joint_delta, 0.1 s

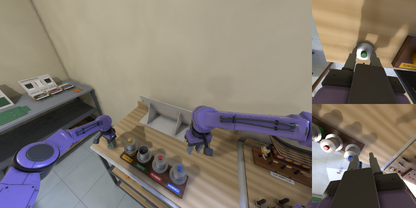R joints 146 62 41 129 -42 -93 83, 389 -240 242, 0 0 -100, 0 -100 0, 32. L joints 93 16 48 48 -36 -74 1, 646 212 44, -1 0 -100, -67 -75 1, 42. Torso joints 761. Base. Camera 137 -16 714, 80 -14 -58, -18 -98 0

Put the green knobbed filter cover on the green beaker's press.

R498499500498500501499500 L497496495498495510505471 B500500500
